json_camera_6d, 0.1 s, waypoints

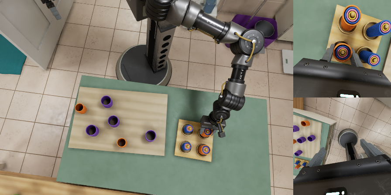R -383 -380 802, -3 28 96, -41 -88 25, 110. L 319 186 1038, -8 63 77, -99 -13 0, 47. Camera 1101, 3 -28 -96
{"right": {"position": [-0.383, -0.380, 0.802], "rotation": [-0.912, 0.386, -0.140, -0.409, -0.879, 0.245], "gripper": 0.110}, "left": {"position": [0.319, 0.186, 1.038], "rotation": [-0.104, 0.768, -0.632, -0.991, -0.131, 0.005], "gripper": 0.047}}

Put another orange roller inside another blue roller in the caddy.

{"right": {"position": [-0.384, -0.380, 0.803], "rotation": [-0.913, 0.384, -0.139, -0.407, -0.880, 0.246], "gripper": 0.110}, "left": {"position": [0.319, 0.188, 1.045], "rotation": [-0.107, 0.766, -0.634, -0.991, -0.133, 0.007], "gripper": 0.037}}
